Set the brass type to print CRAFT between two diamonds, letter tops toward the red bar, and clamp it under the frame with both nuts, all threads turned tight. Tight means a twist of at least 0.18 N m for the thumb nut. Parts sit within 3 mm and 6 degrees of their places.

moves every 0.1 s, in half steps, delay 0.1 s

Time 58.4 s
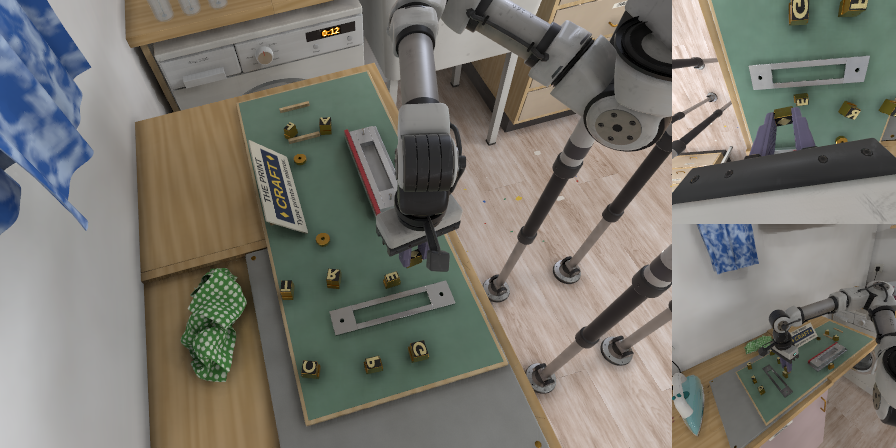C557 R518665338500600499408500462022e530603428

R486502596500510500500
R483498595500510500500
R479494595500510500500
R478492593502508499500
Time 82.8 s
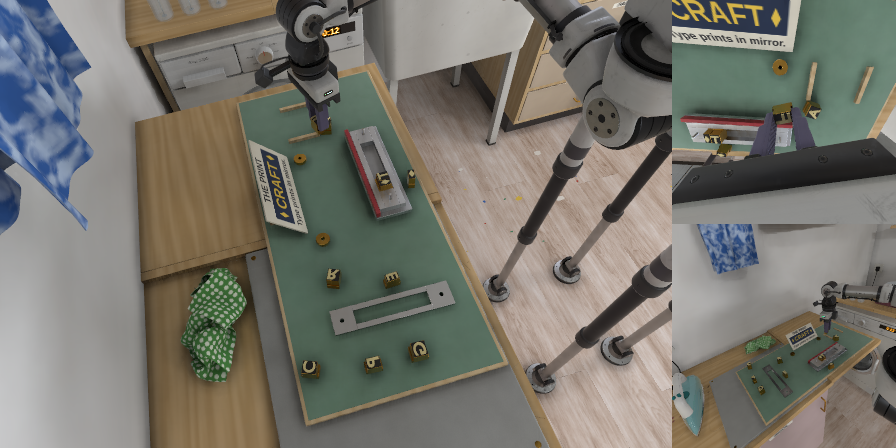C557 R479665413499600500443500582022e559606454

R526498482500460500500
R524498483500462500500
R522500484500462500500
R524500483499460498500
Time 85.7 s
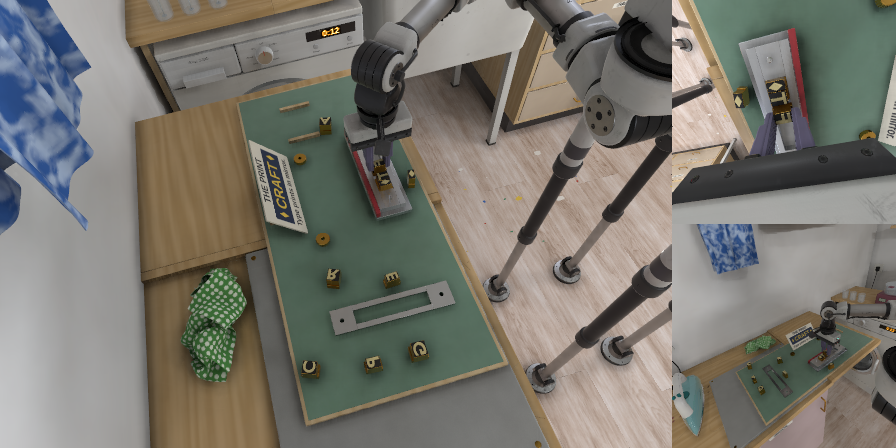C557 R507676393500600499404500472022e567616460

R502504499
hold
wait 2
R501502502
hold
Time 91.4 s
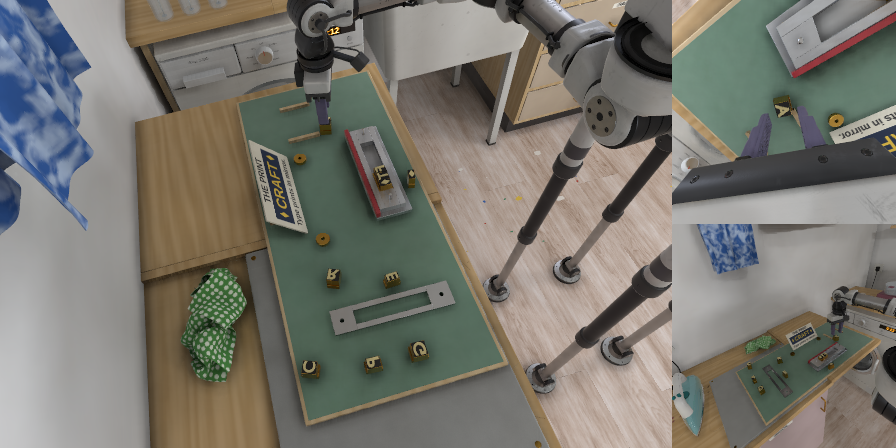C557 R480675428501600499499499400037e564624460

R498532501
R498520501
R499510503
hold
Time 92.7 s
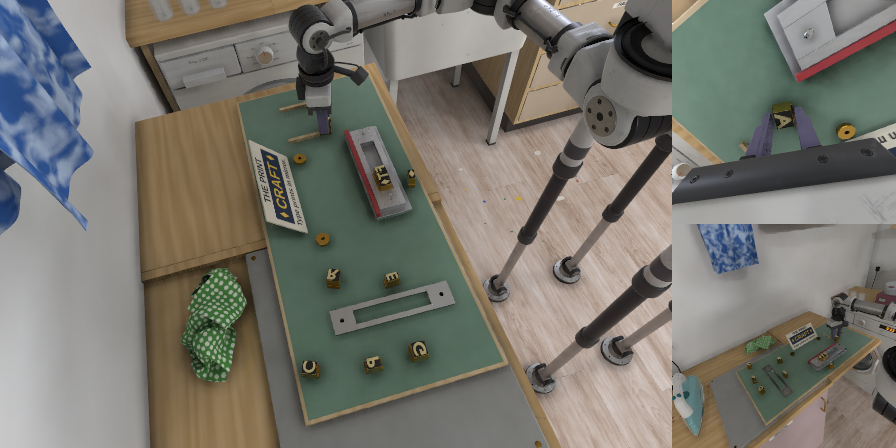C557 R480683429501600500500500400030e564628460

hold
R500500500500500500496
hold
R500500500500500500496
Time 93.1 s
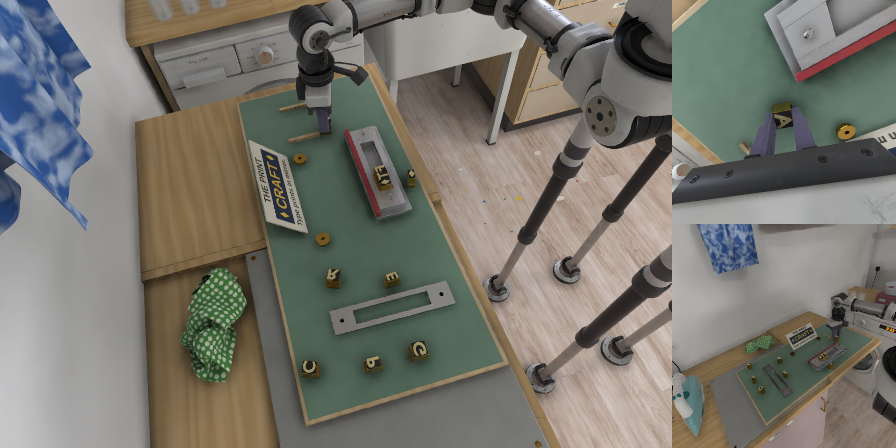C557 R480683429501600500500500400023e564628460

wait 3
R500486500
R500470500
R502452499500502500500
R506446498500508500500
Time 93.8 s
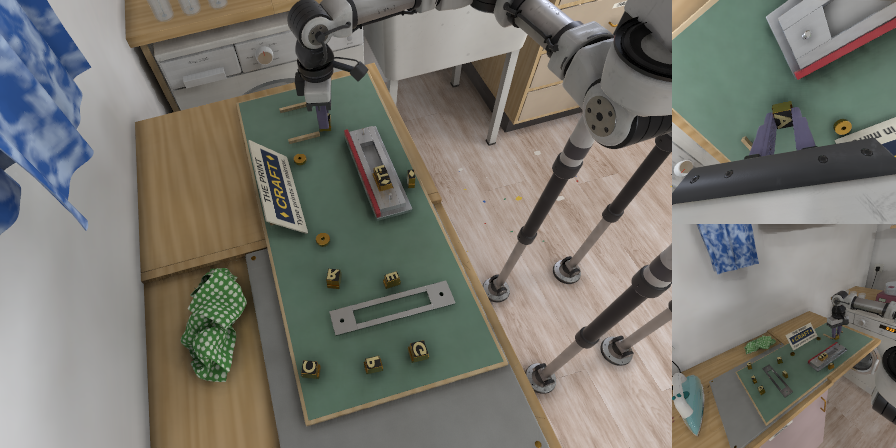C557 R479679429501600500500500400023e564626460

R504446499500520500500
R502454495500532500500
R509462488500538500500
R518468479500540500500e507488502
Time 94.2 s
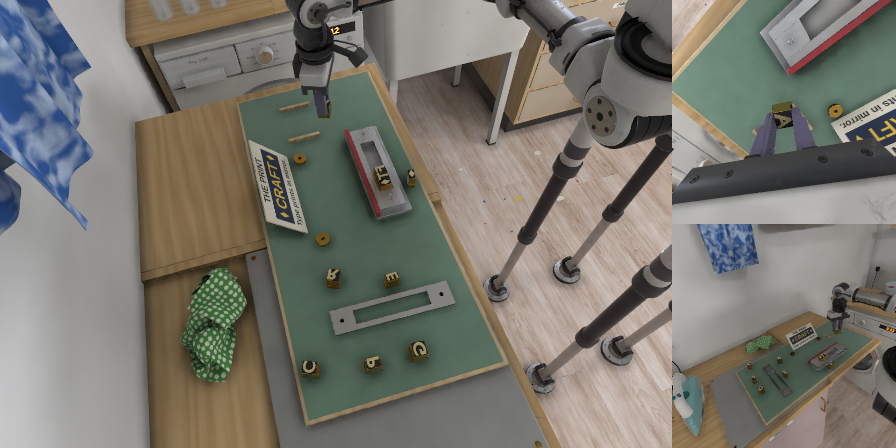C557 R480669428501600500484500401023e564621460

R526480472500540500500
R528490467500540500500
R532496463499540498500
R532498463499540498500
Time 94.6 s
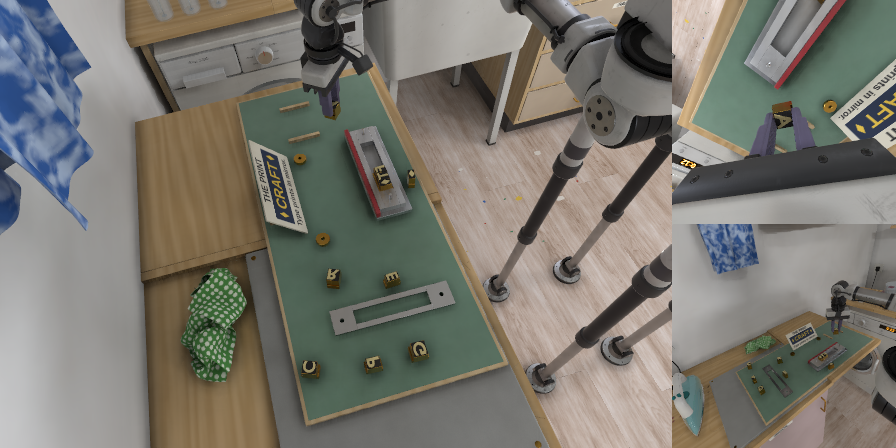C557 R485665422500600500456500410023e566619460

R530498466500540500500
R528498467500540500500
R528498467498540501500
R530500464498538501500
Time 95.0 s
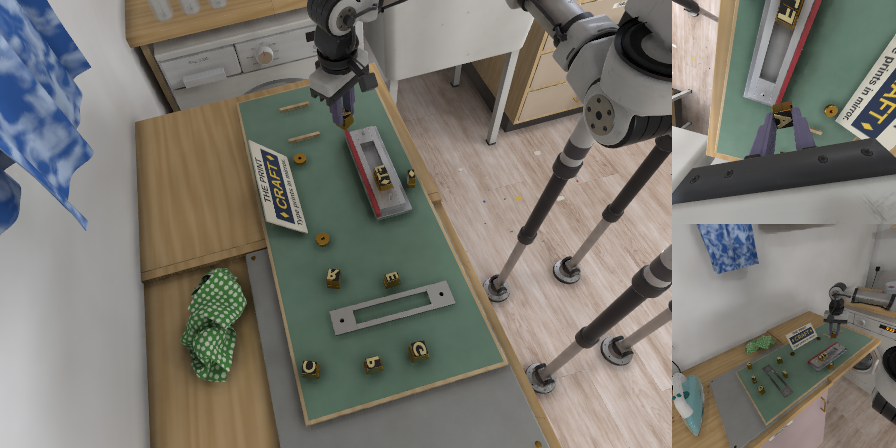C557 R491665414501600500433500426023e568617461

R532502463500538500500
R533502463500540500500
R532500465499540498500
R528498467499540498500
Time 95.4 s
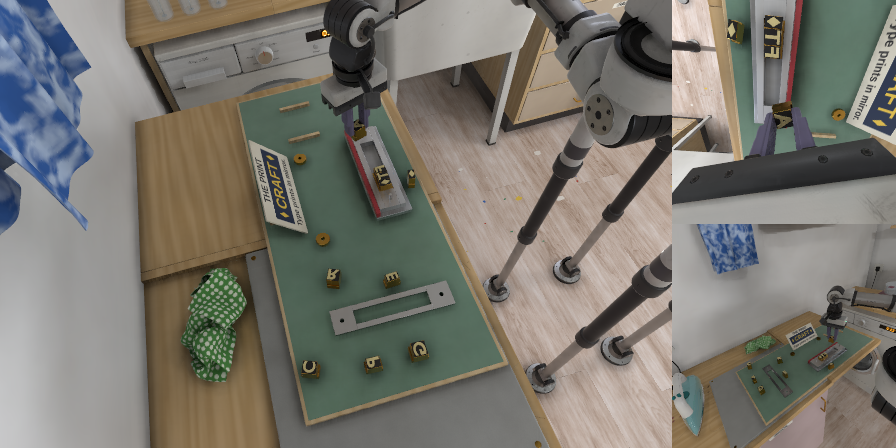C557 R498665407500600499415500448023e570615461

R525498468500538500500
R525504468500536500500
R526518472498522501500
R525534474
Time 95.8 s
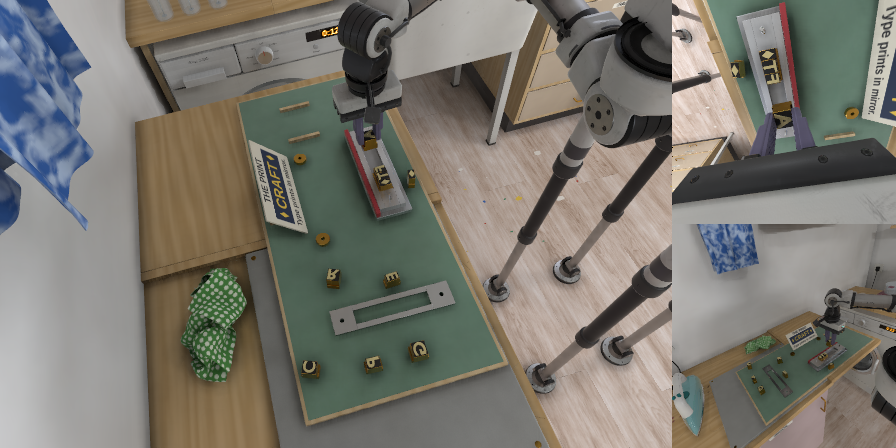C557 R503666400500600499404500472023e570613461

R515542484500502500500
R506538494
R501530497
R500520500
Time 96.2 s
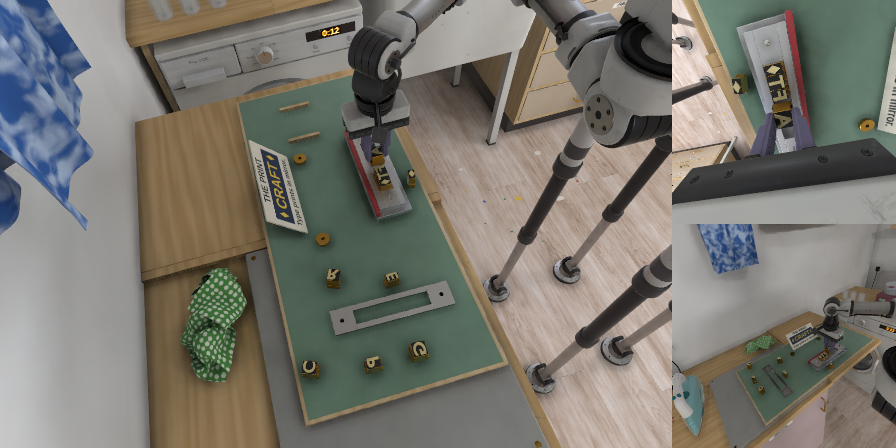C557 R506674397500600499404500473023e570615461

R500510500
hold
hold
R500502500
R500506500
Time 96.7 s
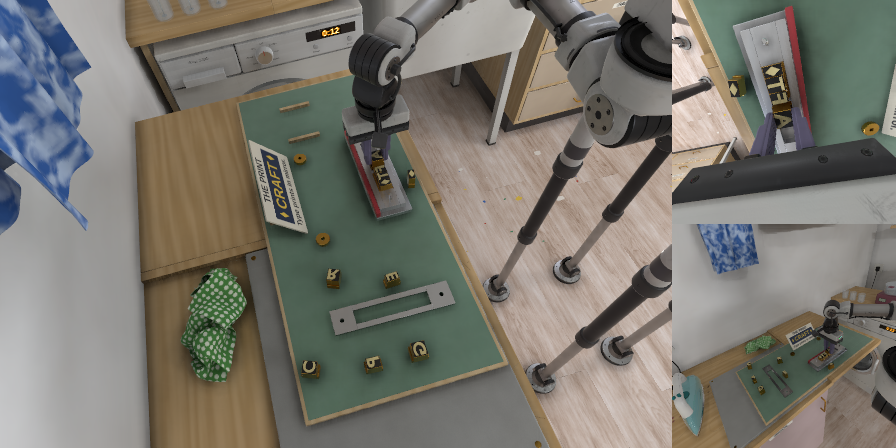C557 R506676397500600499404500473023e570617461

R500508500
R500508500
R501508497
R501510496
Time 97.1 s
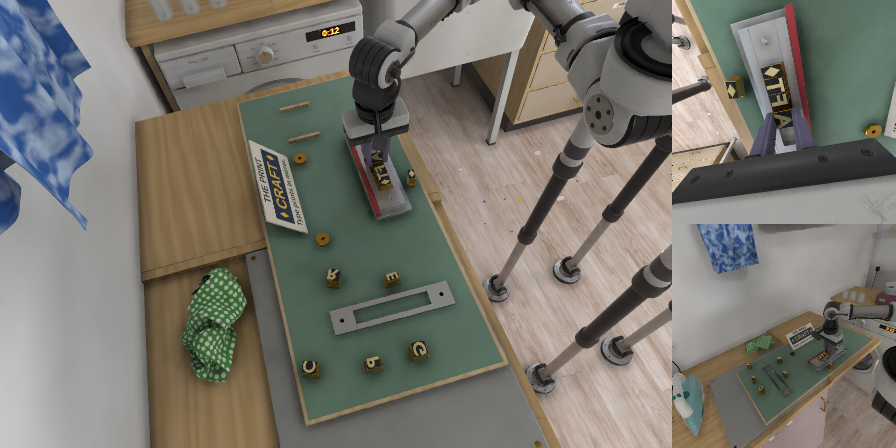C557 R506678397500600499404500473023e570618462

R502508493
R502504495
R501502497
hold
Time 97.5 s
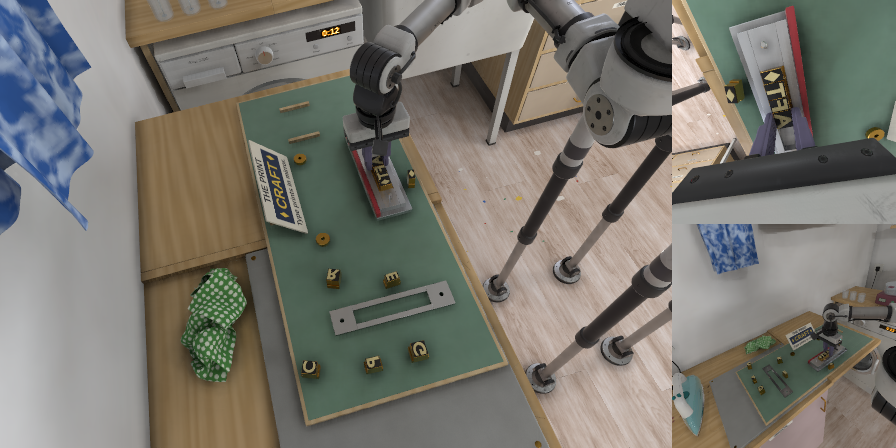C557 R506679396500600499404500473023e569618461

hold
hold
R501498497
hold
R501500497
R502500499
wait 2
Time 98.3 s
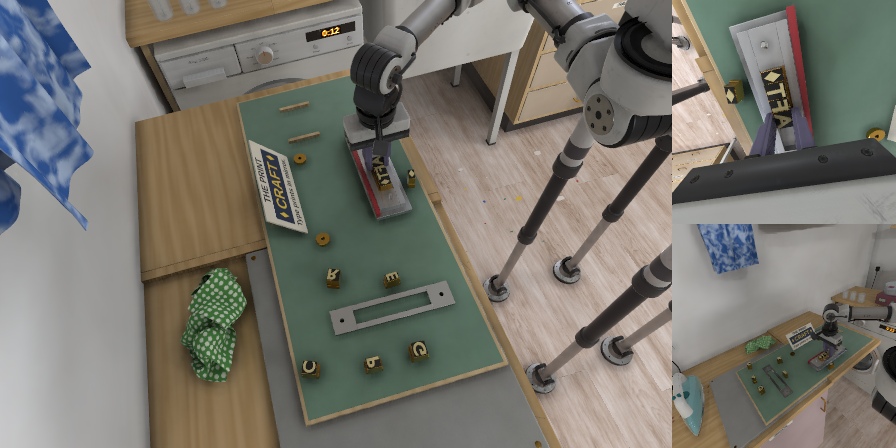C557 R506680396500600499404500473023e569618461

R501500497500500500515
R501500497500500500510
hold
hold
hold
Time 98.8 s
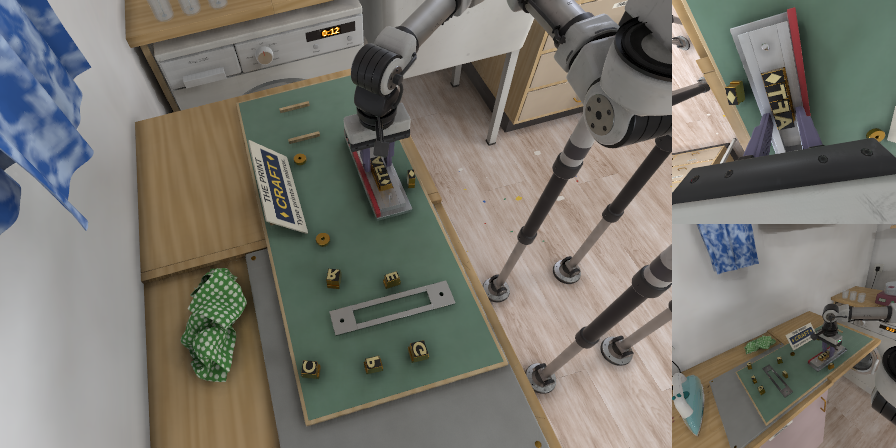C557 R506680396500600499404500473033e569618461

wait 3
R500488500
R500472500
R500452500
R498442494500496500500
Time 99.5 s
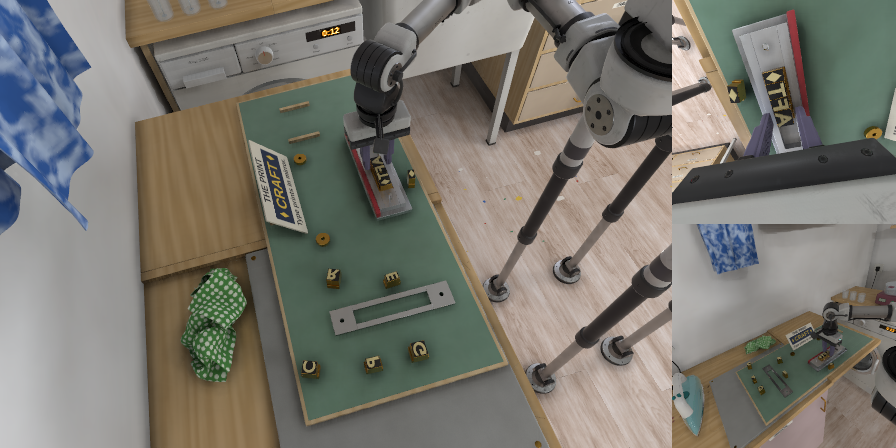C557 R506677396500600499404500473033e569617461

R491448476500484500500
R483464453499470498505
R477482434499460498500
R474496427500458500503
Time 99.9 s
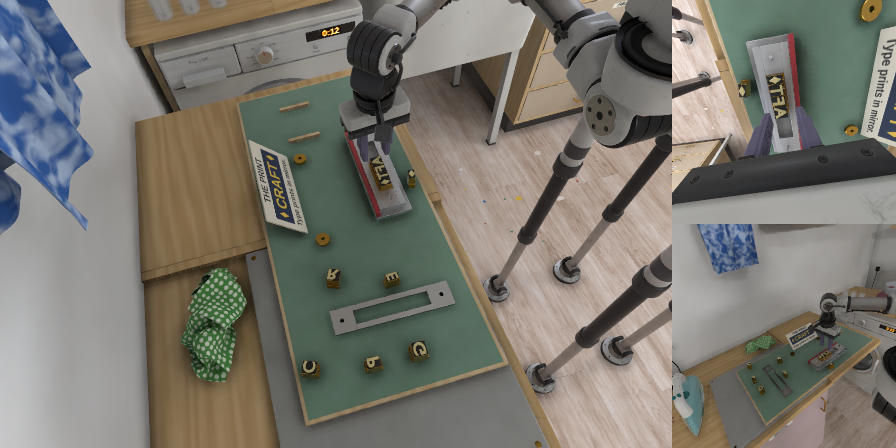C557 R505667391500600499407500463033e565612459

R473502425500460500500
R471504425500460500500
R475504424500460500500
R479504423498460501500
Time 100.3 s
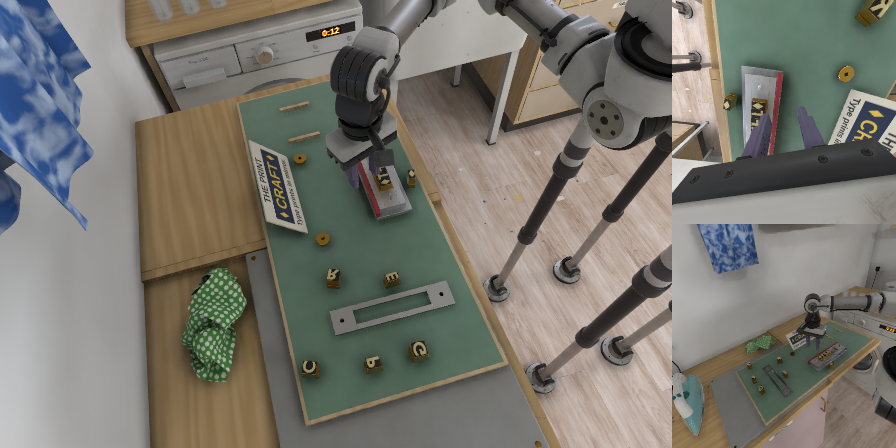C557 R499667376501600500422501438036e550612450

R479504425498460501500
R476504426498460501500
R475502428501460502500
R475502428501460502505
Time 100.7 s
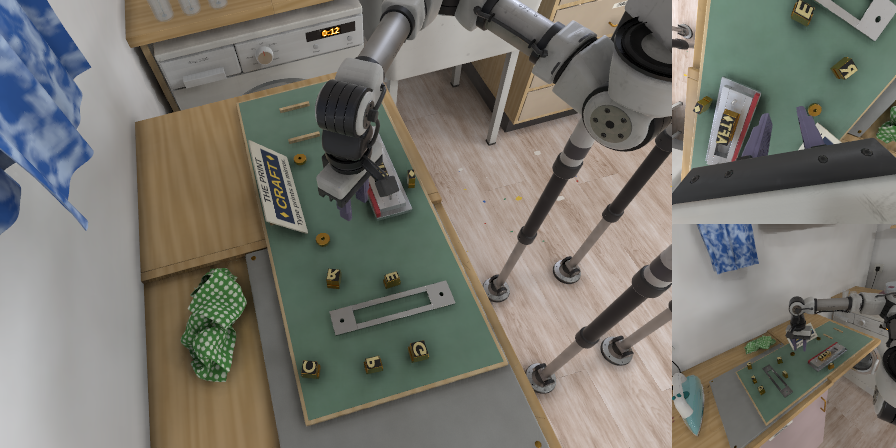C557 R494667361501600499443500418036e537614440

R475502428500460500500
R474504427500460500500
R475508430498460501500
R478514438498464501497
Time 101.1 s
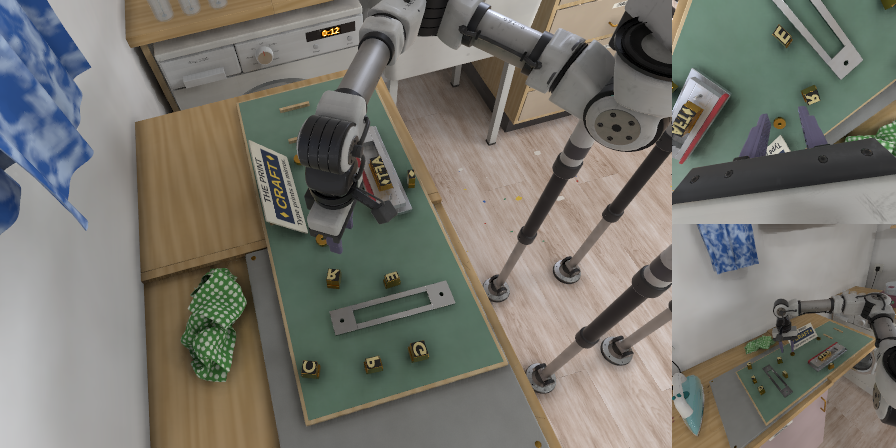C557 R489668346501600500468501405041e527614427

R483534457500476500500
R489554476
R497558492
R501548502
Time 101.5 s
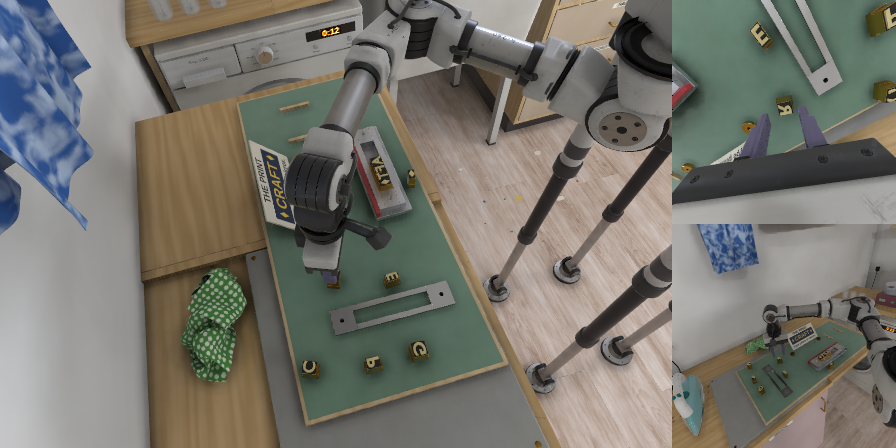C557 R485674336502600500486500401038e521618419

R501534502
R499524503
R498512501
hold
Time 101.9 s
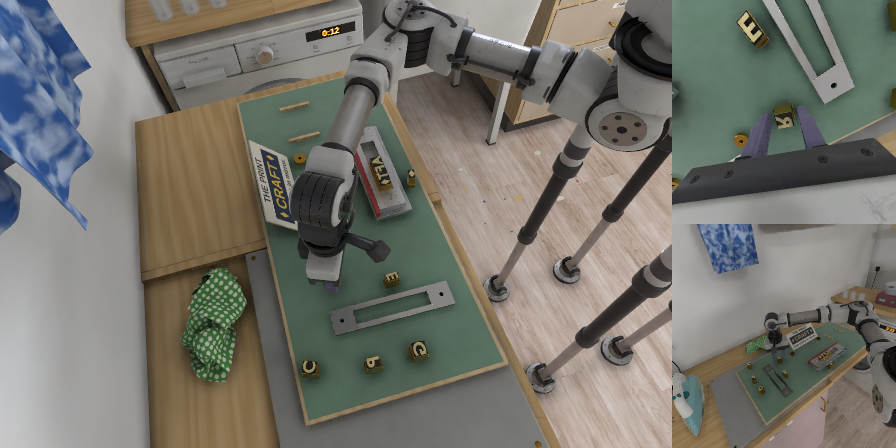C557 R485682336501600500486500401038e521622419

R500500500
hold
R500500500500500500496
R497500499
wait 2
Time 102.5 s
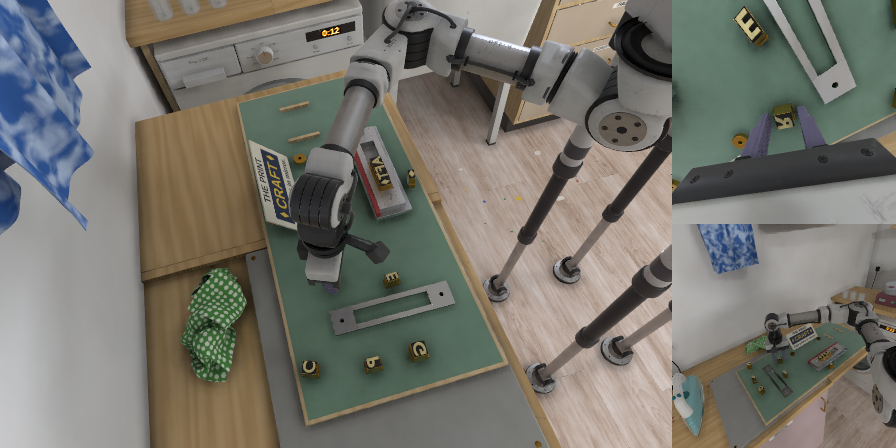C557 R485683336501600500486500401038e521622419

R500500500500500500496
R500500500498500501496
hold
hold
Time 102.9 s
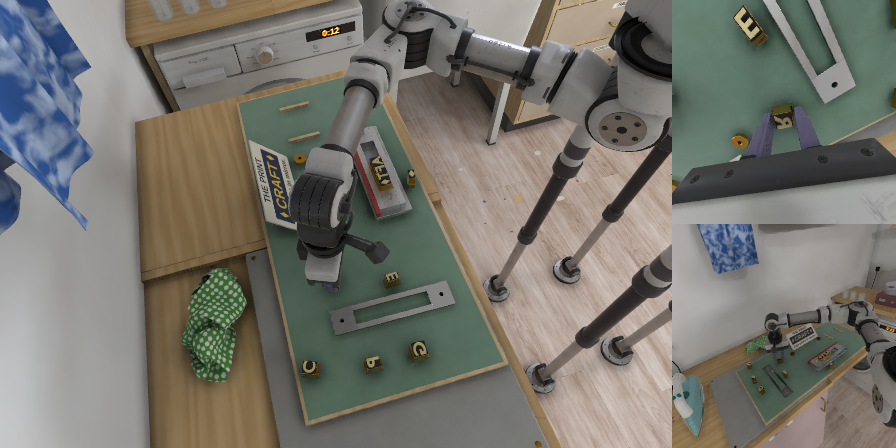C557 R485683336501600499486499401030e521622419

hold
R500500500502500499496
hold
R500500500500500500496
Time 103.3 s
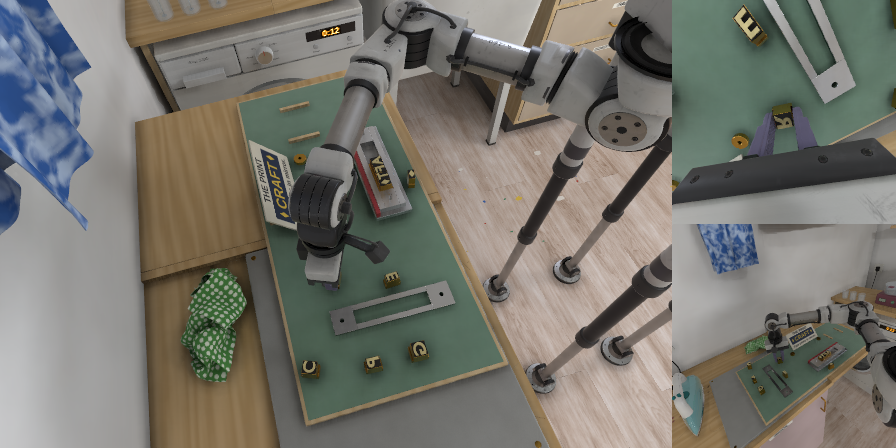C557 R485683336501600500486500401026e521623420

hold
R500500500500500500496
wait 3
R500484500
R500468500
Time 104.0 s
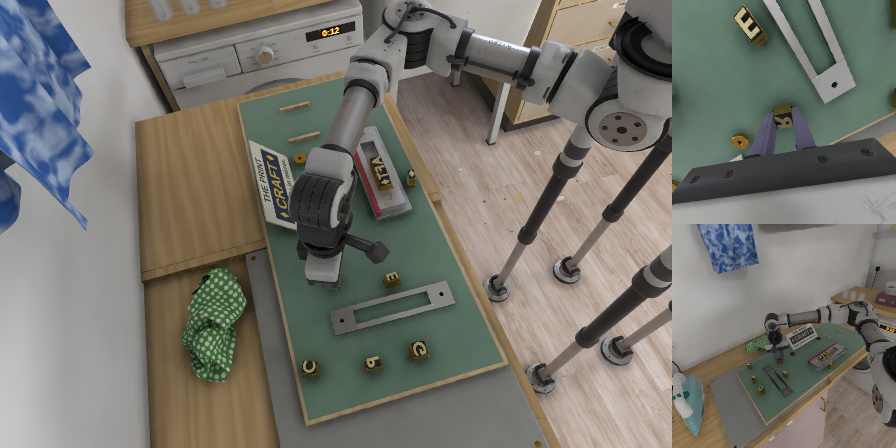C557 R485683336501600500486500401023e521622419

R500448500
R503436503500502500500
R505432513500512500500
R508440527500522500500
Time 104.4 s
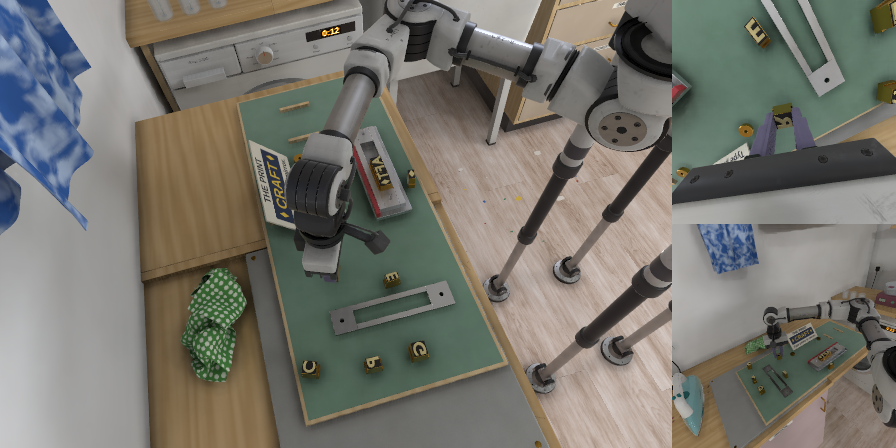C557 R485674337501600500485500401023e521618419

R512462547500532500500
R518486562500538500500
R520496569500540500500e538502559
R519498570500540500500
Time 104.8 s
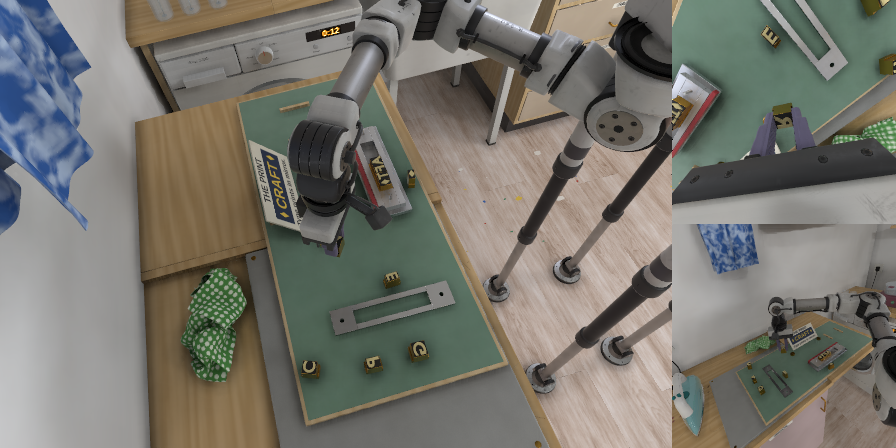C557 R487666345501600499465500406023e526613427

R519498570500540500500
R521498571499540498500
R522498573499540498500
R521500571502540499500
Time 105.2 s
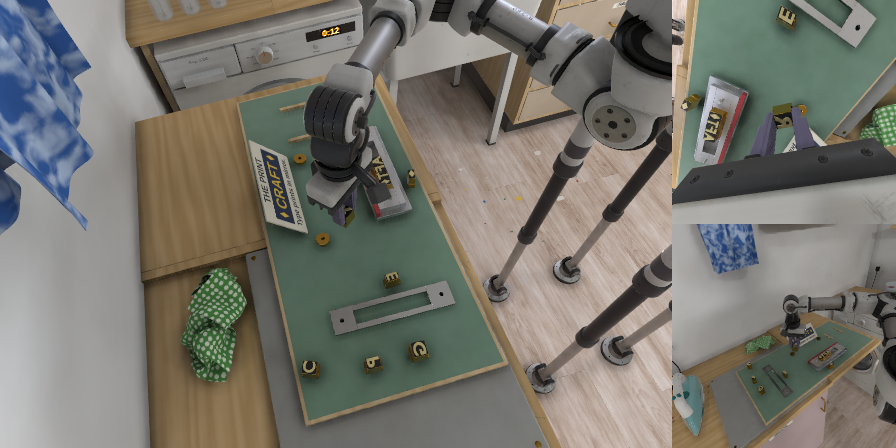C557 R492665359500600499440499420023e536613439

R521502571502540499500
R520504569500540500500
R522502568500540500500
R522500568500540500500
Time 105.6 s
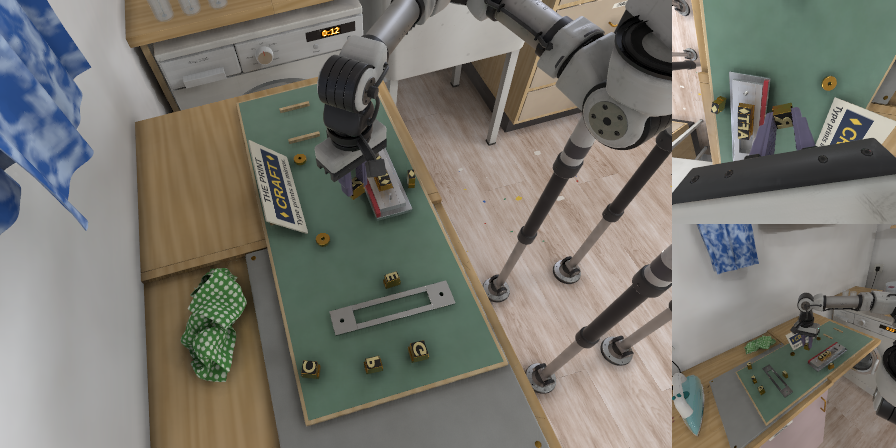C557 R496666374500600499420500440023e547613449

R522498568500540500500
R523500570500538500500
R522500575502528499500
R521500575501518497500
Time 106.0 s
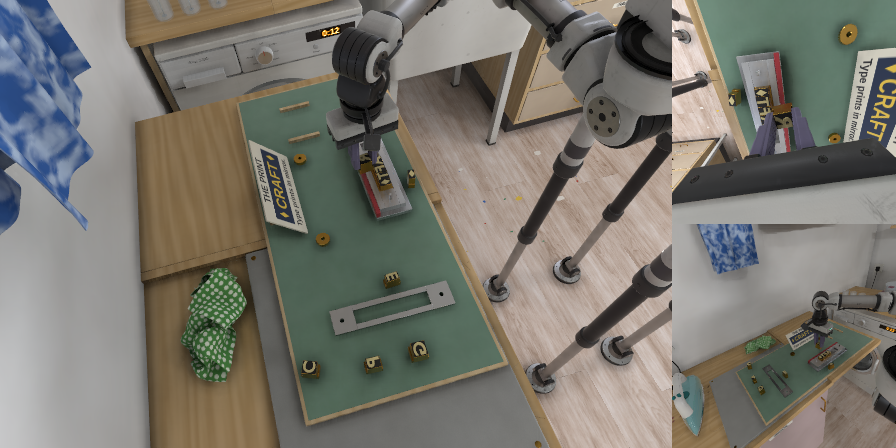C557 R501666388500600499406499465023e560612457

R516514562
R510532545500502500500
R505542526
R502540512
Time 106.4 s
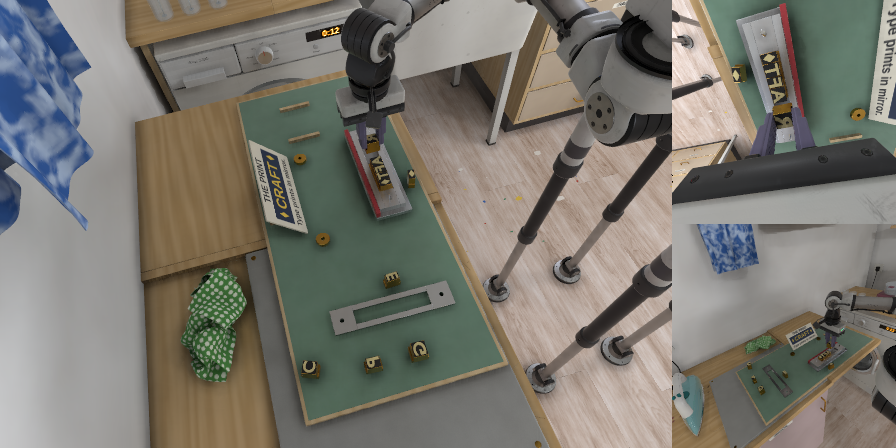C557 R504669401500600499404500473023e571614462

R501530502
R500520500
hold
R500502500
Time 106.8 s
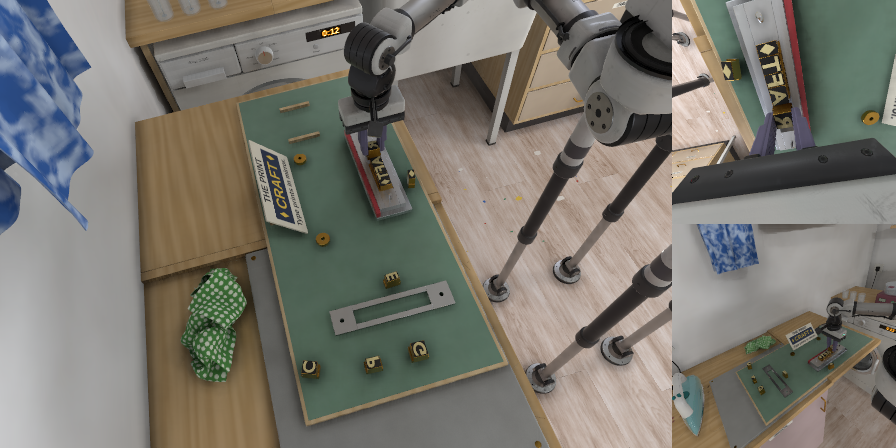C557 R504676403500600499404500473023e572618463

hold
hold
R500502500
R499506498
R501508497
